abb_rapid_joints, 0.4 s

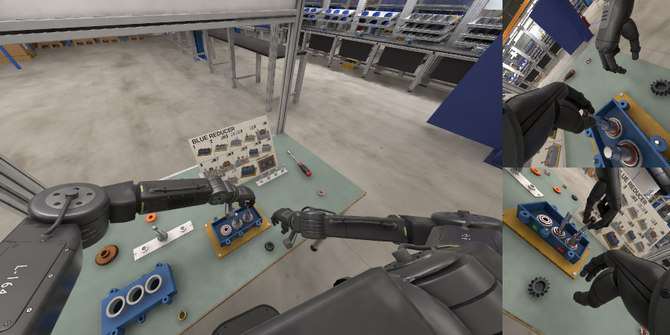R joints 7 68 -52 131 11 -54 61, 359 -228 951, 0 0 -100, 98 21 0, 27, tips 13 19 105, 20 59 105, 5 59 106, -9 34 55, -18 33 50. L joints 81 6 -115 81 80 -23 4, 469 -136 982, 4 -4 -100, -21 98 -4, 6, tips 13 -31 105, 20 -48 105, 5 -51 105, -9 -36 47, -18 -35 42. Torso joints 891. Base. Head -20 45. Camera 129 -30 1563, 66 -24 -71, -34 -94 0
T_ROB_R: MoveAbsJ [7.1,68.3,-51.5,131.3,10.9,-53.5,61.3], vmax, fine, tool0;
T_ROB_R: g_MoveTo 26.7;
T_ROB_R: Set_thumb [12.6,19.4,104.7];
T_ROB_R: Set_index [20.0,58.6,105.3];
T_ROB_R: Set_middle [5.0,58.8,105.5];
T_ROB_R: Set_ring [-8.6,33.6,55.3];
T_ROB_R: Set_little [-17.8,33.1,49.8];
T_ROB_L: MoveAbsJ [81.1,6.0,-115.4,81.3,79.6,-23.3,4.0], vmax, fine, tool0;
T_ROB_L: g_MoveTo 5.8;
T_ROB_L: Set_thumb [12.9,-31.2,104.6];
T_ROB_L: Set_index [20.3,-47.9,104.7];
T_ROB_L: Set_middle [5.3,-51.2,105.5];
T_ROB_L: Set_ring [-8.8,-35.9,46.8];
T_ROB_L: Set_little [-18.2,-34.9,42.4];
Set_torso [890.8];
Set_base [0.0,0.0,0.0];
Set_head [-20.1,45.4];

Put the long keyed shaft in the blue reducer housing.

T_ROB_R: MoveAbsJ [7.2,68.3,-51.5,131.2,11.0,-53.5,61.3], vmax, fine, tool0;
T_ROB_R: Set_thumb [12.8,19.3,104.8];
T_ROB_R: Set_index [20.0,58.7,105.3];
T_ROB_R: Set_ring [-8.8,34.3,54.5];
T_ROB_R: Set_little [-17.5,33.2,49.9];
T_ROB_L: MoveAbsJ [81.3,6.1,-115.4,81.6,79.6,-23.2,3.6], vmax, fine, tool0;
T_ROB_L: g_MoveTo 8.1;
T_ROB_L: Set_thumb [13.0,-30.1,104.6];
T_ROB_L: Set_index [20.3,-49.0,104.7];
T_ROB_L: Set_middle [5.0,-52.2,105.5];
T_ROB_L: Set_ring [-9.0,-36.1,46.5];
T_ROB_L: Set_little [-17.9,-34.9,42.4];
Set_base [-0.1,0.0,0.0];
